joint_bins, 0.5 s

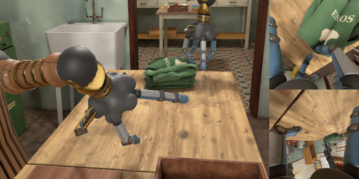R joints 25 6 16 100 49 -110 -112, 562 -372 129, 35 66 -67, -9 73 67, 119, tips 0 -69 179, 145 0 159, 0 69 179, -146 0 157. L joints 26 66 -89 45 74 -79 22, 821 273 96, -11 0 -99, -99 -3 11, 25, tips 0 22 179, 145 0 159, -1 -23 179, -145 0 158. Torso joints 513. Camera 610 -1205 500, -5 94 -34, 100 4 -3

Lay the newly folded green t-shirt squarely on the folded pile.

128 128 128 128 128 128 128 156 128 128 128 128 128 128 128 128 128 128 128 128 154 134 120 174 127 126 141 57 128 137 128 128 128 128 129 119 128 128 128 128 128
